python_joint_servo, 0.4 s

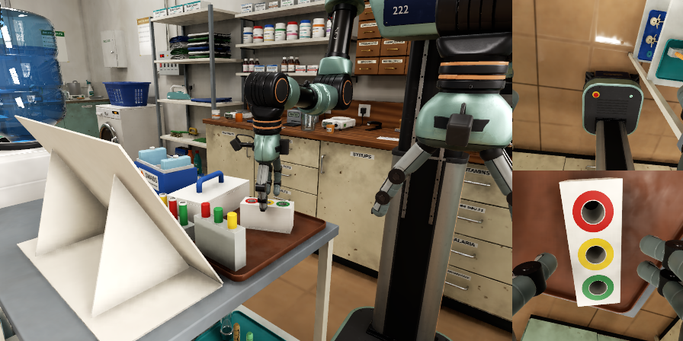R joints 11 -2 88 -4 -103 158, 463 -228 940, -7 -2 -100, -93 -37 7, 66, tips 0 -42 145, 12 41 147, -12 41 147. L joints 42 -12 57 -9 -99 97, 618 131 1038, 0 0 -100, 0 -100 0, 126, tips 0 75 145, 12 -74 147, -12 -74 147. Torso joints 915. Base. Camera 1034 164 1201, -77 -57 -28, -60 80 0
right.servo_j([0.186, -0.043, 1.541, -0.067, -1.792, 2.763])
right.gripper.move(0.066)
right.move_thumb(0.000, -0.042, 0.145)
right.move_index(0.012, 0.041, 0.147)
right.move_middle(-0.012, 0.041, 0.147)
left.servo_j([0.731, -0.207, 0.997, -0.157, -1.736, 1.685])
left.gripper.move(0.126)
left.move_thumb(0.000, 0.075, 0.145)
left.move_index(0.012, -0.074, 0.147)
left.move_middle(-0.012, -0.074, 0.147)
torso.move(0.915)
base.move(0.000, 0.000, 0.000)

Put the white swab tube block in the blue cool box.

right.servo_j([0.183, -0.042, 1.501, -0.065, -1.747, 2.766])
right.gripper.move(0.048)
right.move_thumb(0.000, -0.034, 0.145)
right.move_index(0.012, 0.035, 0.146)
right.move_middle(-0.012, 0.034, 0.146)
